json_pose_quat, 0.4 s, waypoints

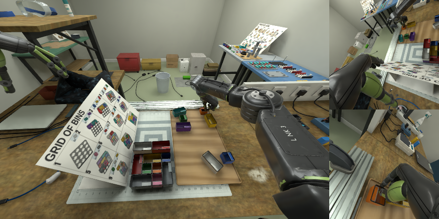R 611 -301 45, 0 0 -100, -14 -99 0, 0, tips 15 39 124, 17 54 126, 6 43 74, -10 41 66, -21 39 60. L 397 337 387, 0 0 -100, -69 72 0, 96, tips 15 12 123, 21 -106 124, 4 -106 125, -13 -107 122, -28 -104 102. Base. Camera 106 -2 541, 72 -3 -69, -4 -100 0
{"right": {"position": [0.611, -0.301, 0.045], "rotation": [0.000, -0.998, 0.068, 0.001], "gripper": 0.000, "thumb": [0.015, 0.039, 0.124], "index": [0.017, 0.054, 0.126], "middle": [0.006, 0.043, 0.074], "ring": [-0.010, 0.041, 0.066], "little": [-0.021, 0.039, 0.060]}, "left": {"position": [0.397, 0.337, 0.387], "rotation": [0.001, 0.374, -0.927, 0.000], "gripper": 0.096, "thumb": [0.015, 0.012, 0.123], "index": [0.021, -0.106, 0.124], "middle": [0.004, -0.106, 0.125], "ring": [-0.013, -0.107, 0.122], "little": [-0.028, -0.104, 0.102]}, "base": [0.000, 0.000, 0.000]}

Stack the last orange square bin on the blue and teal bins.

{"right": {"position": [0.604, -0.295, 0.082], "rotation": [0.000, -0.999, 0.038, 0.002], "thumb": [0.016, 0.048, 0.122], "index": [0.018, 0.045, 0.123], "middle": [0.006, 0.043, 0.071], "ring": [-0.010, 0.041, 0.063], "little": [-0.021, 0.039, 0.057]}}
